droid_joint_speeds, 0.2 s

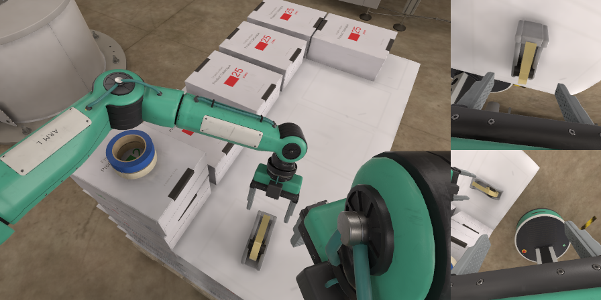R joints 107 3 -73 71 -78 112 -107, 573 75 1098, 0 0 -100, 0 -100 0, 110. L joints 85 45 -101 72 117 -82 74, 641 304 734, -27 -35 -90, 79 -62 0, 90. Torso joints 483. Camera 463 63 1434, 15 54 -83, 96 -29 -1

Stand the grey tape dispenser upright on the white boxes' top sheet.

[0.00, 0.00, 0.00, 0.00, 0.00, 0.00, 0.00, 0.00, 0.01, 0.00, 0.01, -0.01, 0.00, -0.02, 0.00, 0.18, -0.001]
